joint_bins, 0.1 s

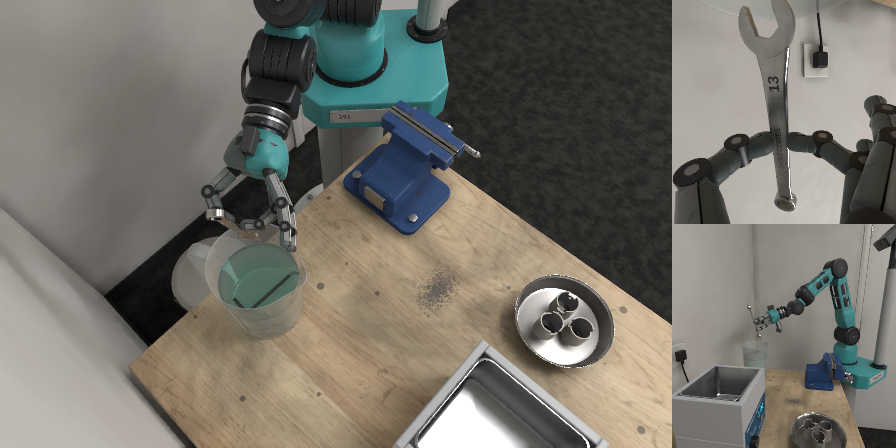R joints 15 13 125 1 -30 -90, 569 -155 276, 91 -26 -31, 27 96 -1, 7, tips 0 -14 108, 19 65 122, 0 8 109, -19 66 121. Camera 880 -23 861, -47 -2 -88, 2 100 -3

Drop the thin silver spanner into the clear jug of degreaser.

128 132 131 128 120 128 0 128 128 128 128 128 128 128 128 128 128 128 128
